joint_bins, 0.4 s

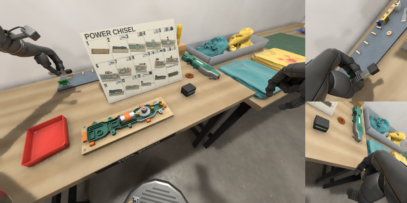R joints 109 68 -59 125 -95 97 -139, 432 -273 154, 2 -9 -100, 98 20 0, 18, tips 15 24 124, 15 70 125, 6 43 74, -10 41 66, -22 39 59. L joints 105 83 -64 95 75 -86 26, 493 522 134, 1 1 -100, -96 -29 -1, 6, tips 15 -37 124, 24 -58 125, 6 -58 125, -10 -42 56, -22 -42 51. Torso joints 161. Base. Head 11 37. Camera 176 18 376, 65 16 -75, 19 -98 -4

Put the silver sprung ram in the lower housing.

128 128 128 128 128 128 128 46 128 128 128 128 128 128 128 128 128 128 128 128 128 128 128 126 149 138 191 148 120 155 0 128 128 128 128 128 128 128 128 128 128 128 128 128 128 128 128 128 128 128 128 128
